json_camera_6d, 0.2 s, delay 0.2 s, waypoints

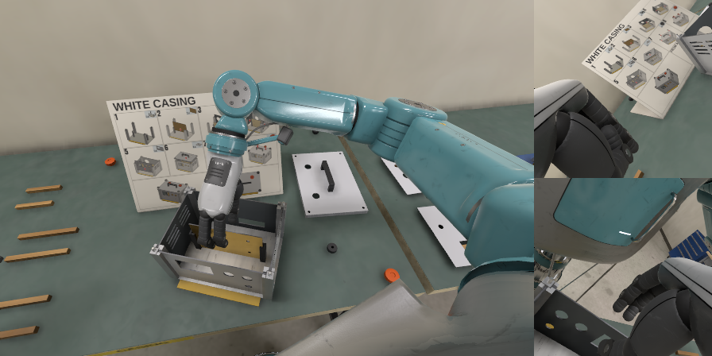R -71 90 421, -2 74 67, -31 63 -71, 34, tips 15 22 124, 21 72 125, 4 72 125. L -464 138 400, 11 41 91, -32 88 -36, 0, tips 21 -44 80, 18 -47 124, 6 -43 74. Base. Head -26 48. Camera 1422, 0 -66 -75
{"right": {"position": [-0.071, 0.090, 0.421], "rotation": [0.951, 0.225, -0.213, -0.309, 0.635, -0.708], "gripper": 0.034, "thumb": [0.015, 0.022, 0.124], "index": [0.021, 0.072, 0.125], "middle": [0.004, 0.072, 0.125]}, "left": {"position": [-0.464, 0.138, 0.400], "rotation": [0.941, 0.251, -0.224, -0.320, 0.876, -0.360], "gripper": 0.000, "thumb": [0.021, -0.044, 0.080], "index": [0.018, -0.047, 0.124], "middle": [0.006, -0.043, 0.074]}, "base": [0.000, 0.000, 0.000], "head": [-0.461, 0.845]}

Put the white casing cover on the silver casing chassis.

{"right": {"position": [-0.001, 0.037, 0.467], "rotation": [0.811, 0.423, -0.403, -0.584, 0.549, -0.598], "gripper": 0.038, "thumb": [0.015, 0.020, 0.124], "index": [0.021, 0.073, 0.125], "middle": [0.004, 0.073, 0.125]}, "left": {"position": [-0.464, 0.138, 0.400], "rotation": [0.942, 0.252, -0.224, -0.320, 0.876, -0.361], "gripper": 0.000, "thumb": [0.021, -0.044, 0.081], "index": [0.017, -0.048, 0.124], "middle": [0.006, -0.043, 0.074]}, "base": [0.000, 0.000, 0.000], "head": [-0.460, 0.846]}
